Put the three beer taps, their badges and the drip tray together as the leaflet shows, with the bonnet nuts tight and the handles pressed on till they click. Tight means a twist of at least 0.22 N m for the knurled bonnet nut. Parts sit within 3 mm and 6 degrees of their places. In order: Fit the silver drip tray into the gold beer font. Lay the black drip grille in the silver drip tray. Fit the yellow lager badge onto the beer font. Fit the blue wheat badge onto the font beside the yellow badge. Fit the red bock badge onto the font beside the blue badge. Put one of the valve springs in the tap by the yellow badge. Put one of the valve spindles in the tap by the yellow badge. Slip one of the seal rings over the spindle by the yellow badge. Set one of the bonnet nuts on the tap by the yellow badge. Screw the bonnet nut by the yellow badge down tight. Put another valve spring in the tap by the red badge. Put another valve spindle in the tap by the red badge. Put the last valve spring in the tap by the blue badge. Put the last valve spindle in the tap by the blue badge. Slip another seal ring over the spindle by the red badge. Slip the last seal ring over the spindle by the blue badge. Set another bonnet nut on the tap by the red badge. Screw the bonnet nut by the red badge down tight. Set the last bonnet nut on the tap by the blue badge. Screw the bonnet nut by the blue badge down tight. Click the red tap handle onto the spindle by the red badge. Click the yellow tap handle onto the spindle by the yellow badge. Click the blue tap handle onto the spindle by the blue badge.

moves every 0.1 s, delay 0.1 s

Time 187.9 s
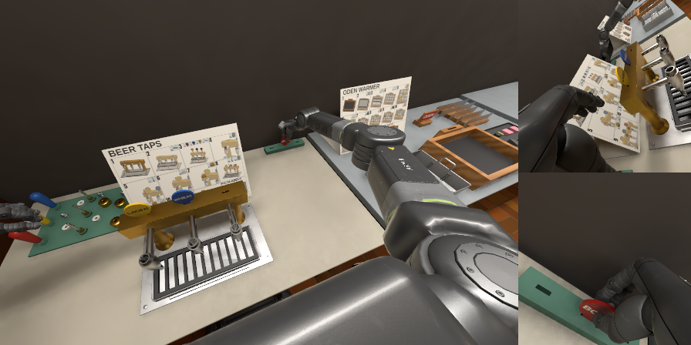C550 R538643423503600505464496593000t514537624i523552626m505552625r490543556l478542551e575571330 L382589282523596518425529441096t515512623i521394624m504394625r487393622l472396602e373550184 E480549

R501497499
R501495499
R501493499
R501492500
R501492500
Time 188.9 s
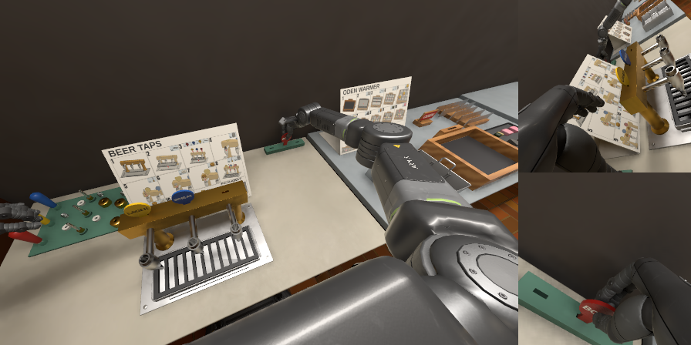C550 R538639423503600505464496593000t514537624i523552626m505552625r490543556l478542551e577569329 L382589282523596518425529441096t515512623i521394624m504394625r487393622l472396602e373550184 E480549

R501493499
R501492498e504492501
R502492498
R502493498
R501494498
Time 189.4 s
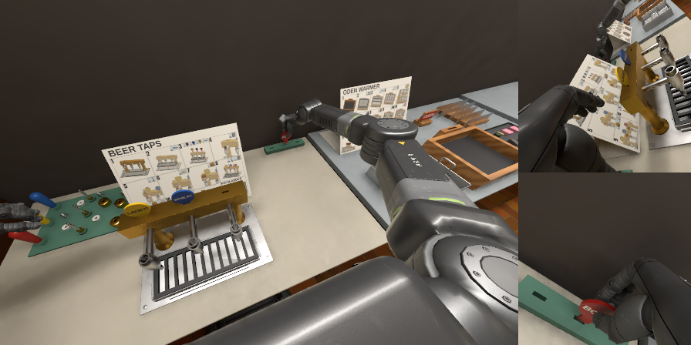C550 R538636423503600505464496593000t514537624i523552626m505552625r490543556l478542551e579566330 L382589282523596518425529441096t515512623i521394624m504394625r487393622l472396602e373550184 E480549

R501494497
R502494497
R502495497
hold
hold
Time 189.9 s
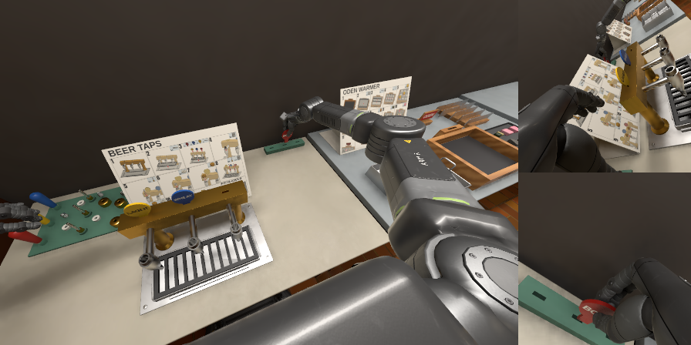C550 R538633422503600505464496593000t514537624i523552626m505552625r490543556l478542551e581565329 L382589282523596518425529441096t515512623i521394624m504394625r487393622l472396602e373550184 E480549

hold
R501493493
R501487485t501516494m500494496
R502479477
R501475472
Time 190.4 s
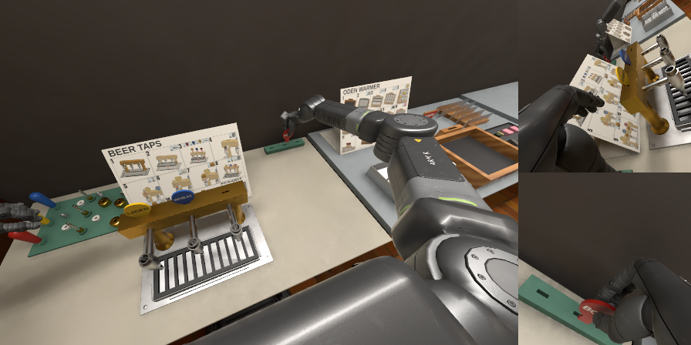C550 R538630418503600506464496593000t514537624i523552626m506553625r490543556l478542551e585563328 L382589282523596518425529441096t515512623i521394624m504394625r487393622l472396602e373550184 E480549

R500471467
R498470464
R496469461
R494470459
R492471458e521486485
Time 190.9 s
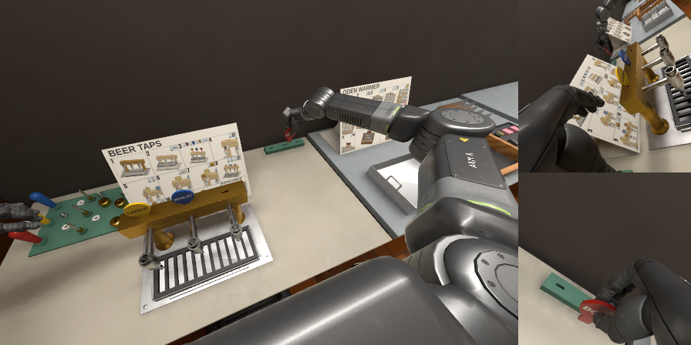C550 R537616401503600506464495593000t514537624i523552626m506553625r490543556l478542551e599556321 L382589282523596518425529441096t515512623i521394624m504394625r487393622l472396602e372550184 E480549

R491471458499500501500
R489471458
R488473458
R485474459
R483476459499500500500
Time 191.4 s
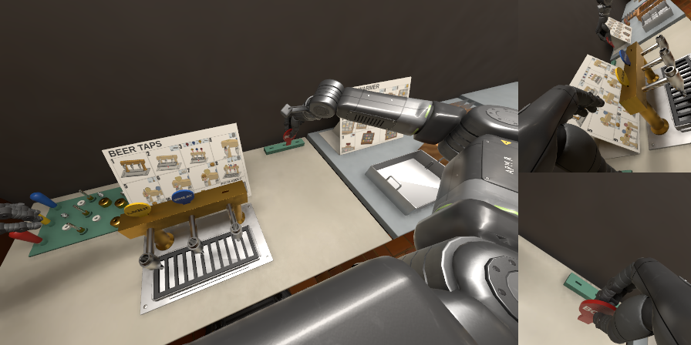C550 R531602381502600506464495593000t514537624i523552626m506553625r490543556l478542551e608551314 L382589282523596518425529441096t515512623i521394624m504394625r487393622l472396602e372550184 E480549

R482478459
R480480459
R479484459499500500500e494490505
R478486460
R476488461
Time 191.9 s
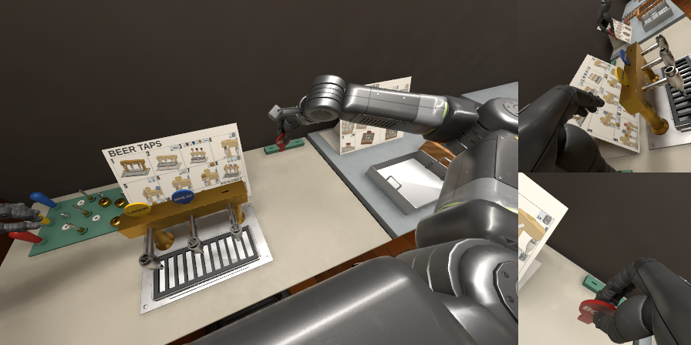C550 R522593361502600506465495593000t514537624i523552626m506553625r490543556l478542551e609547313 L382589282523596518425529441096t515512623i521394624m504394625r487393622l472396602e372549184 E480549

R474490461499500500500
R471491461
R469491463
R467492464e463486522
R467494465
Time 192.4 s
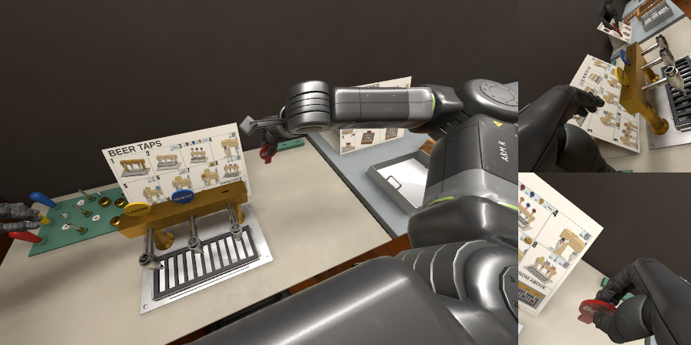C550 R508588341502600505465496594000t514537624i523552626m506553625r490543556l478542551e599543321 L382589282523596518425529441096t515512623i521394624m504394625r487393622l472396602e373550184 E480549

R466497468
R464500470
R461502473e443491517
R459504476
R463506481
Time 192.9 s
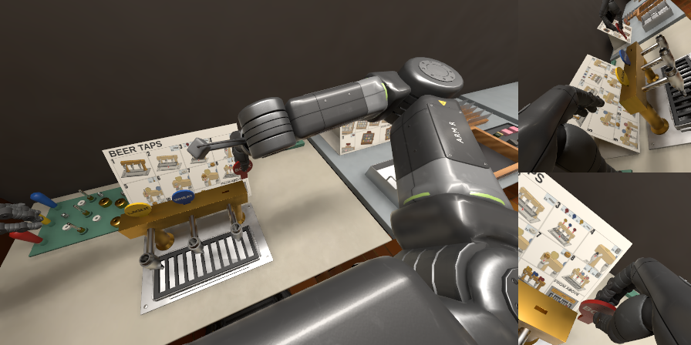C550 R489588326502600505465496594000t514537624i523552626m506553625r490543556l478542551e576538331 L382589282523596518425529441096t515512623i521394624m504394625r487393622l472396602e373549184 E480549

R470508486
R481512491
R489514494
R495509497
hold
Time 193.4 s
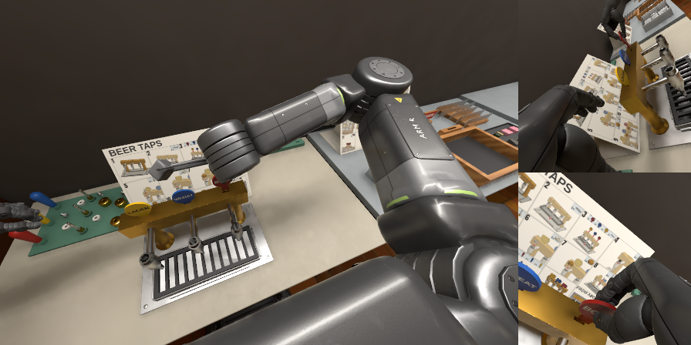C550 R478593321502600505465496594000t514538624i523552626m506553625r490543556l478542551e558539334 L382589282523596518425529441096t515512623i521394624m504394625r487393622l472396602e373550184 E480549

hold
Ri498491496m500494497
hold
hold
hold
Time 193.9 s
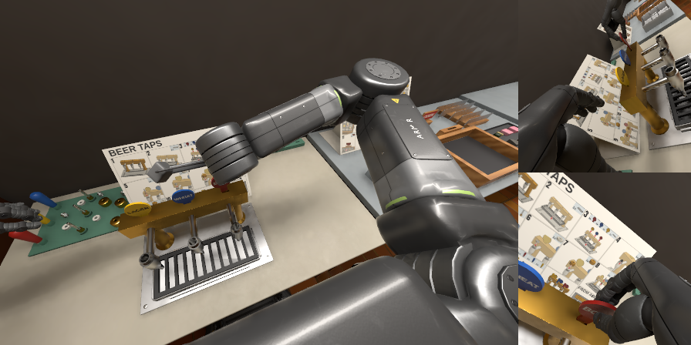C550 R477593321502600505465496594000t514538624i523551625m506553625r490543556l478542551e557540334 L382589282523596518425529441096t515512623i521394624m504394625r487393622l472396602e373550184 E480549

hold
R502500501
hold
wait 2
R501499501500501500500
R501500501500502500500t502514495i498493497m500494498
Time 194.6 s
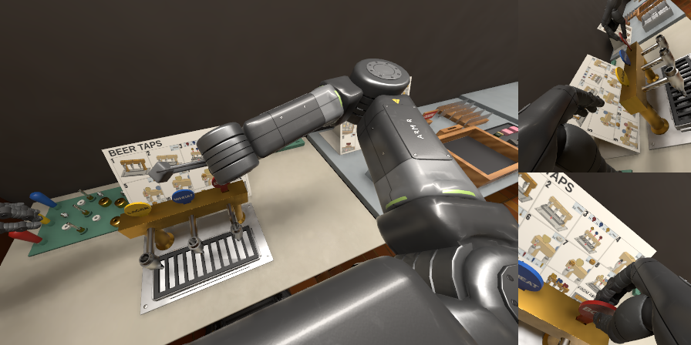C550 R478593321502600505465496593000t514538624i523551625m506553625r490543556l478542551e557540334 L382589282523596518425529441096t515512623i521394624m504394625r487393622l472396602e373550184 E480549

R501500501500503500500e497496500
R501501501500504500500
R501501501500504500500t502513495
R502501501500504500500
R502501501500504500500
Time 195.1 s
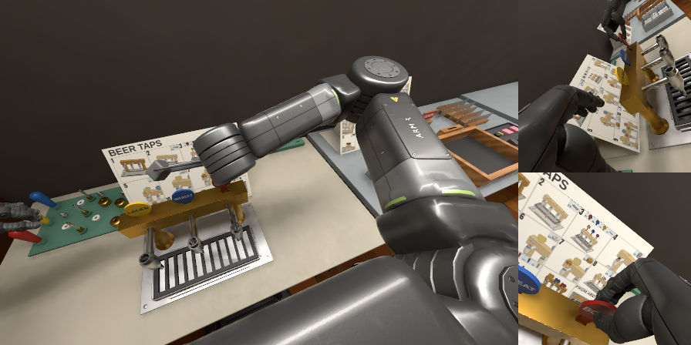C550 R478594321503600505470496595000t514538624i523551625m507554626r490543556l478542551e556539334 L382589282523596518425529441096t515512623i521394624m504394625r487393622l472396602e373550184 E480549

R502501501500504500500
hold
R501500501500502500500
hold
hold
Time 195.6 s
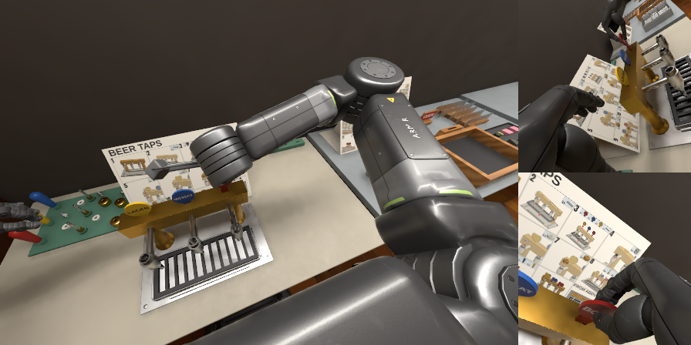C550 R478594322503600505475496597000t514537624i523551625m507554626r490543556l478542551e554539334 L382589282523596518425529441096t515512623i521394624m504394625r487393622l472396602e373550184 E480549

hold
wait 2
Rt503513496m499493497
hold
R501500500501500499500
hold
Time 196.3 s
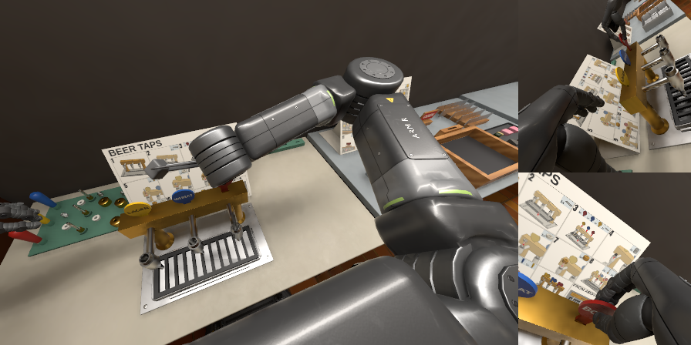C550 R478594322503600505475496597000t514537624i523551625m507553626r490543556l478542551e554539334 L382589282523596518425529441096t515512623i521394624m504394625r487393622l472396602e373550184 E480549

R500500500501501499500
R501499500501501499500i499494498
Re494494499
R501499499501500499500e495491498
hold
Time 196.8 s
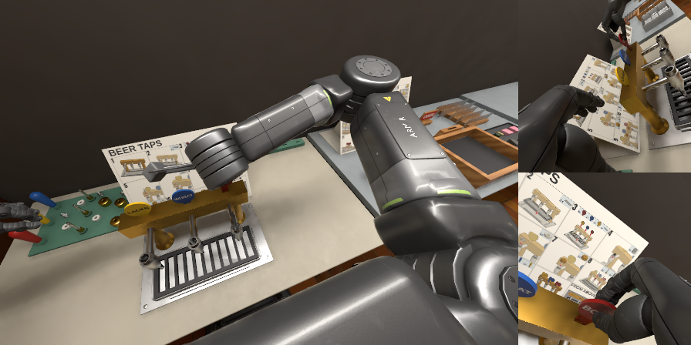C550 R478594322505600507476495597000t515537624i524552626m507553626r490543556l478542551e553538334 L382589282523596518425529441096t515512623i521394624m504394625r487393622l472396602e373549184 E480549

hold
hold
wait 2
R501500501
R501501501
hold
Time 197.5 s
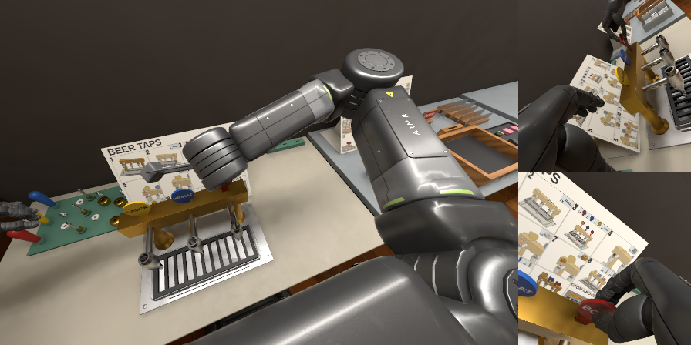C550 R478594321506600507476494597000t515537624i524552626m507553626r490543556l478542551e552536334 L382588282523596518425529441096t515512623i521394624m504394625r487393622l472396602e373549184 E480549

R501502500
R501502500
R501503500
R501503500
R501504500
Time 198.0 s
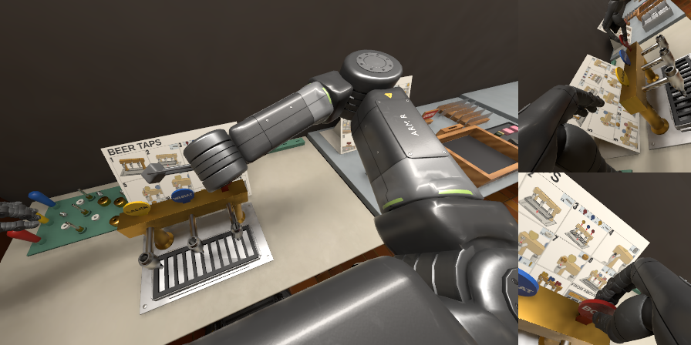C550 R478595321506600507476494597000t515537624i524552626m507553626r490543556l478542551e552537334 L382588282523596518425529441096t515512623i521394624m504394625r487393622l472396602e373549184 E480549

R501504500
R501504500
R501504500
R501503500
R501503501
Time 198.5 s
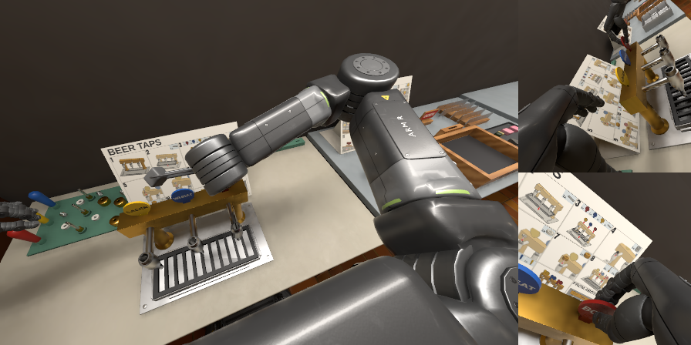C550 R478597321506600507476494597000t515537624i524552626m507553626r490543556l478542551e551538334 L382588282523596518425529441096t515512623i521394624m504394625r487393622l472396602e373549184 E480549

R501503501
R501503501
R501503500m499493496
R501503500
R501503500
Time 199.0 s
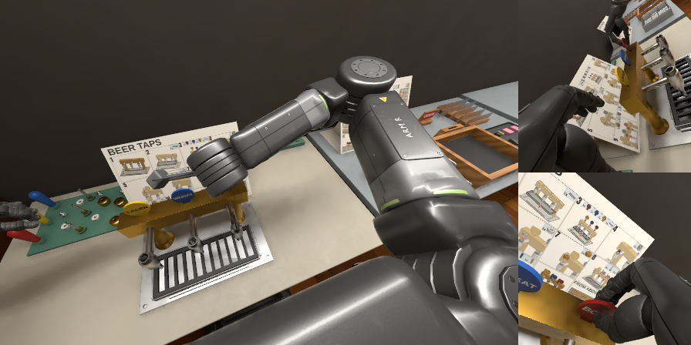C550 R478599322506600507476494597000t514537624i524551626m507553626r490543556l478542551e551539334 L382588282523596518425529441096t515512623i521394624m504394625r487393622l472396602e373549184 E480549

R501503500
R501499500
hold
hold
hold
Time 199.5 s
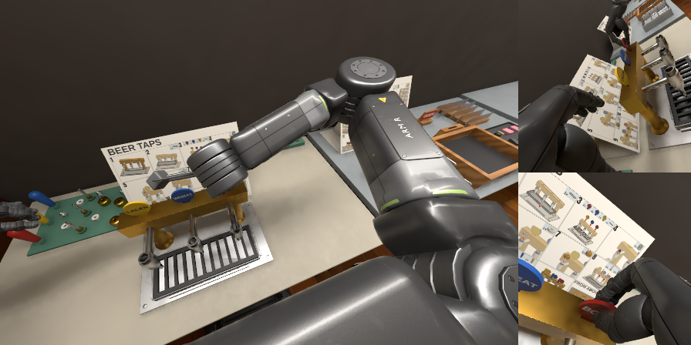C550 R478599321506600507476494597000t514537624i524551626m507553625r490543556l478542551e551539334 L382588282523596518425529441096t515512623i521394624m504394625r487393622l472396602e373549184 E480549

hold
hold
Rt503512496i499495498
Rt501505499i499498499m499497499
R502500500t500499500i500501500m500501500
Rt500499500
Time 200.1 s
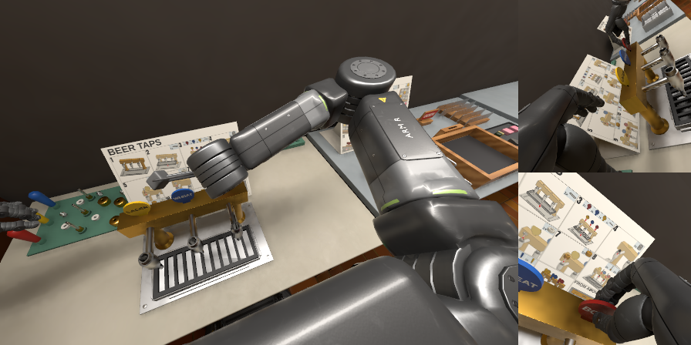C550 R478599321506600507476494597001t514537624i524552626m507553625r490543556l478542551e551539334 L382588282523596518425529441096t515512623i521394624m504394625r487393622l472396602e373549184 E480549

Rt500499500i500502500m500502500
Rt500498500i500502500m500502500
Rt500496500i500504500m500504500
Rt501491500i500512500m500510500r500498504l500498504
Rt501491500i500512500m500511500r500499504l500499503
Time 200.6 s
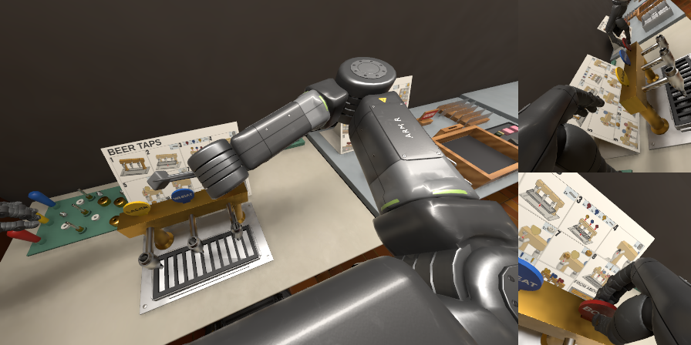C550 R478599321506600507476494597007t514534624i524555626m507557626r490543556l478542551e551539334 L382588282523596518425529441096t515512623i521394624m504394625r487393622l472396602e373549184 E480549

Rt501495500i500509500r500498507l501498505
Rr500500504l501500503
Rr500500503l500500503
Rr500500502l500500502
Rr500500502
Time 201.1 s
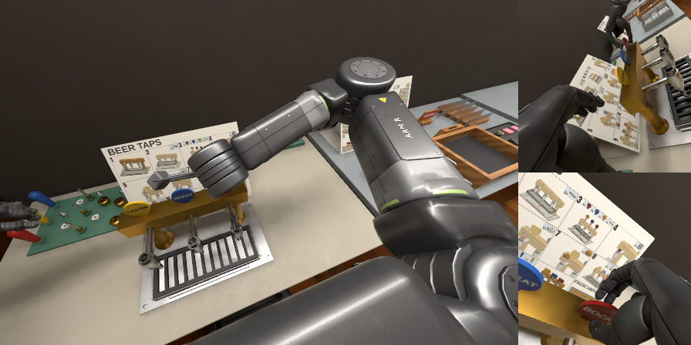C550 R478599321506600507476494597026t515526624i524567626m507568626r490541563l478540557e551539334 L382588282523596518425529441096t515512623i521394624m504394625r487393622l472396602e373549184 E480549

Rl500500501
Rr500500501l500500501
Rr500499501
hold
Rl501499501
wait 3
Li499500500m500510500r500504501
Li497500500m500534493r500524499l501512505
Li495500500m501555471r501557481l504543504
Li495500500m502548457r502559455l507562480
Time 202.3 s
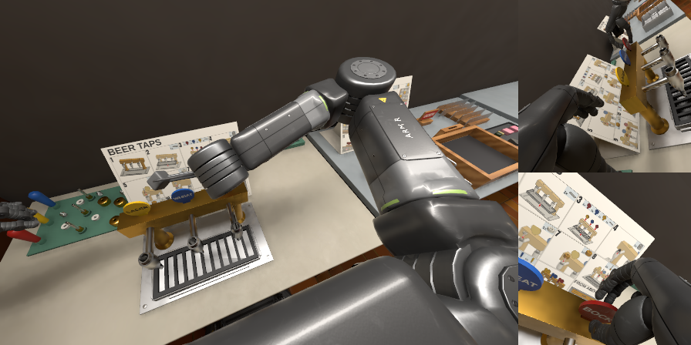C550 R478599321506600507476494597026t515526624i524567626m507568626r490540566l479539560e551539334 L382588282523596518425529441096t515512623i520394624m504409624r487402623l472399604e373549184 E480549

Lm502525462r503536450l505549456
Lm501507481r501510468l502521458
Lm500502493r501501489l500501477
Lm500500495l501499495
Lm500500496r500499496l501499497
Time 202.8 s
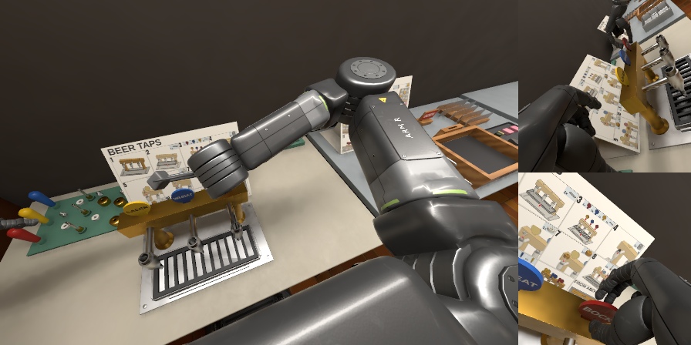C550 R478599321506600507476494597026t515526624i524567626m507568626r490540566l479539560e551539334 L382588282523596518425529441072t515512623i515395624m506456578r490460570l478462563e373549184 E480549

hold
Lr500500498
Ll500500499
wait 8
R505492503499499501500 L499500504500499500500t500499500i500504501
R511485505499498501500 L497502507499498501500t500494502i500512502
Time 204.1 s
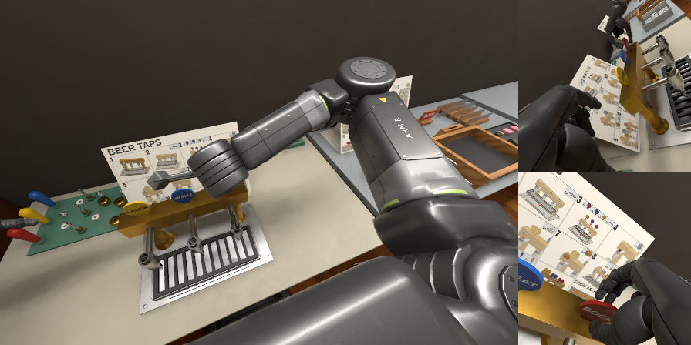C550 R478599321506600507476494597026t515526624i524567626m507568626r490540566l479539560e551539334 L382588282523596518425529441072t515512623i515395624m506456575r490460567l479461560e373549184 E480549

R518478508499496501500 L494504512499497502500t500489501i500517501
R523477509500495501500 L492505514498497502500t500485501i500514501
R528482513500493502500 L491506517498496502500i500511500
R531489516501492502500 L491508518498496502500t500490500i500512500
R535495521501491501500 L490509519498496503500t500489500i500511500
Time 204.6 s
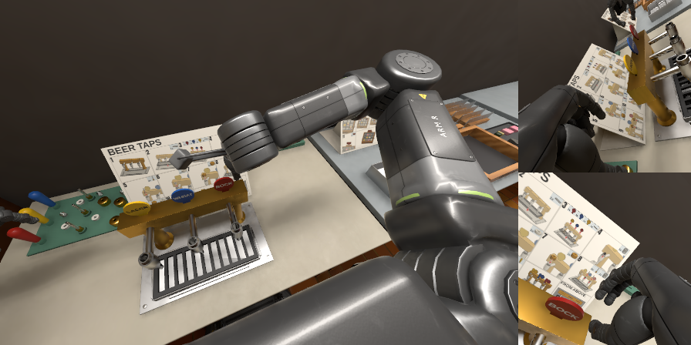C550 R488590326503600507468495594026t515526624i524567626m507568626r490540566l479539560e567536333 L378591289520597517428526436045t515496625i515416626m506456575r490460567l479461560e371551189 E480549

R537498524502490501500e563508480 L490508519498495503500t500489500i500512500
R538500526502489501500 L490508518498495503500t500490500i500505500
R539500526503489502500 L491508518498495502500t500491500i500506500
R538499522503490502500 L492508518498496502500t500491500i500504500
R538499518503489501500e551511463 L493509518498496502500t500497499i500507499r500500499
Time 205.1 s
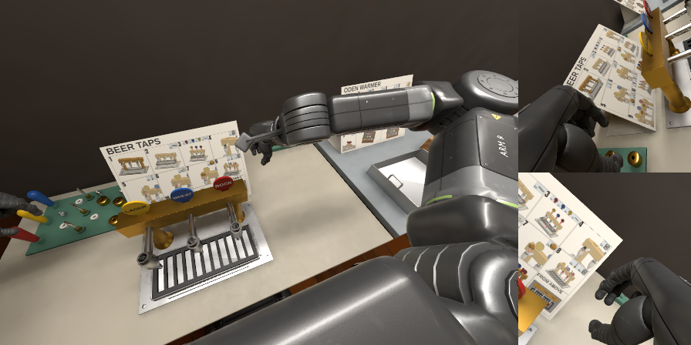C550 R504588336500599510453491588026t515526624i524567626m507568626r490540566l479539560e597540322 L372594297515598515431521431025t515482625i515428626m506457574r490460567l479461560e369553196 E480549

R538499513503487502500 L494508519498495503500t501484496i502519495m500500497r500500498l500500498
R539501509503485503500 L494508520498495503500t500497500i499500500m501500500r500499500l501500500
R540505505502485503500 L496510520498495502500t501490498i501507498m500500499r500499499l500500499
R541505504502484503500 L497509520498496502500t499505502i499490502m500500502r500500501l500500501
R541506503503484504500 L497509520498496502500
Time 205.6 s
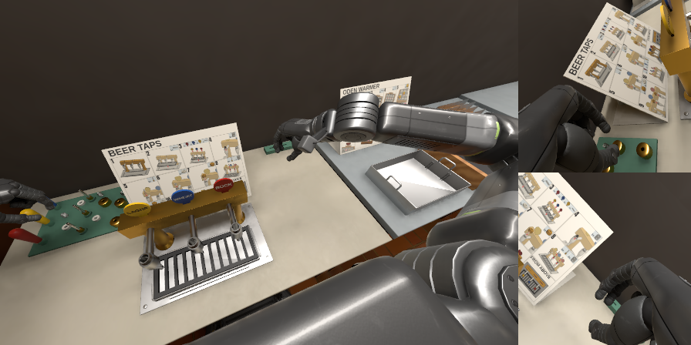C550 R522591343494599514435485575026t515526624i524567626m507568626r490540566l479539560e620548301 L368601306511599512436516425008t516471623i516438624m507457573r490460566l479461559e367555206 E480549

R540507501503484504500 L497510519498496502500
R539507499503484503500e519512455 L497510520499495501500t500502500
R538508499503483503500 L497511521499495501500e499505518
R536508497503483503500 L497511521498496501500
R534507496503483504500e507507471 L497509521498496502500
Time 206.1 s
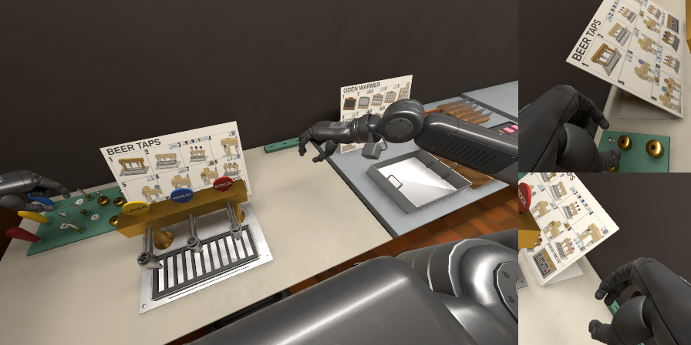C550 R543593342483597516417477551026t515526624i524567626m507568626r490540566l479539560e632553277 L366606317508599510442512419016t515474624i515432625m506457575r490460566l479461560e366557214 E480549

R532508493502484504500 L497512520498496502500
R531508490502483504500 L497511520499495501500
R530506486502483504500 L497510521499495501500
R529508481501483505500 L498512520499495501500
R528508476501483505500e501511480 L499513521498496502500e503501521
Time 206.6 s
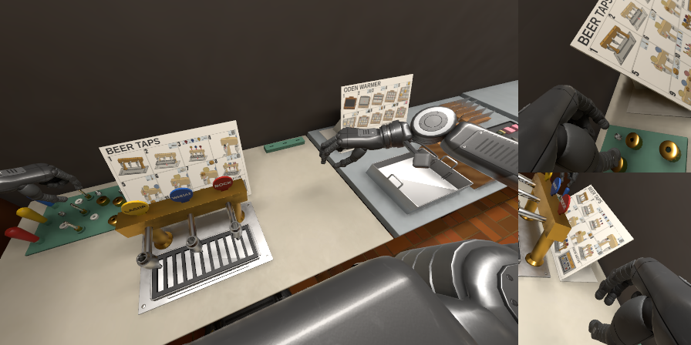C550 R558596337472595513409469526026t515526624i524567626m507568626r490540566l479539560e634555264 L364611327505600507448509415016t515475624i515432625m506457575r490460566l479461560e367559223 E480549

R527508473501484504500 L498512521498496502500
R524507472501485504500 L498510519499496501500
R521508474500487503500 L499509516499496501500
R515506479500489502500 L499507512
R510504485500492501500 L500505509499499501500
